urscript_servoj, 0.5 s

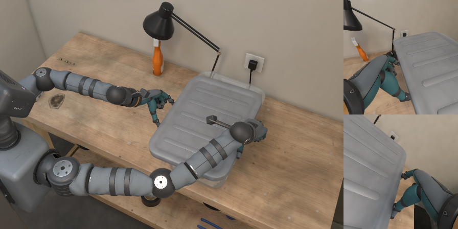R joints 92 72 -65 45 86 -70 -26, 489 -584 1146, 9 -6 -99, 99 -8 10, 96, tips 13 -17 119, 24 100 126, 6 107 125, -10 40 66, -21 39 60. L joints 98 -15 -93 68 54 -57 110, 492 -278 1128, 8 -57 -82, -100 -3 -7, 66, tips 11 10 122, 15 -99 125, 6 -43 75, -10 -40 66, -21 -39 60. Torso joints 802. Camera -284 -702 2134, 58 30 -75, 46 -89 0
servoj([1.6121, 1.2561, -1.1299, 0.7861, 1.5032, -1.2149, -0.4615]) # right
rq_move(0) # right
set_thumb([0.013, -0.017, 0.119]) # right
set_index([0.024, 0.100, 0.126]) # right
set_middle([0.006, 0.107, 0.125]) # right
set_ring([-0.010, 0.040, 0.066]) # right
set_little([-0.021, 0.039, 0.060]) # right
servoj([1.7191, -0.2571, -1.6279, 1.1829, 0.9471, -0.9911, 1.9134]) # left
rq_move(79) # left
set_thumb([0.011, 0.010, 0.122]) # left
set_index([0.015, -0.099, 0.125]) # left
set_middle([0.006, -0.043, 0.075]) # left
set_ring([-0.010, -0.040, 0.066]) # left
set_little([-0.021, -0.039, 0.060]) # left
set_torso([0.802])

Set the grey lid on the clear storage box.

servoj([1.5771, 1.2408, -1.1135, 0.7324, 1.5605, -1.2133, -0.5087]) # right
set_thumb([0.019, -0.016, 0.120]) # right
set_index([0.028, 0.094, 0.127]) # right
set_little([-0.021, 0.039, 0.059]) # right
servoj([1.7292, -0.3036, -1.6244, 1.1267, 0.9725, -1.0005, 1.8662]) # left
rq_move(121) # left
set_thumb([0.018, 0.008, 0.123]) # left
set_index([0.021, -0.093, 0.127]) # left
